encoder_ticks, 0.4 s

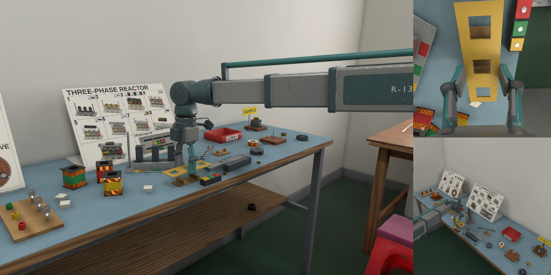R joints -17 85 124 129 0 -84 -73, 730 212 52, 1 0 -100, -100 0 -1, 51. Torso joints 655. Base. Camera 43 772 384, 70 -66 -26, -68 -73 1
1851,3012,124,129,2047,1091,1220,51,655,0,0,2048

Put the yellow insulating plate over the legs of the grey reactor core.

1850,3033,123,128,2047,1070,1222,38,655,0,0,2048
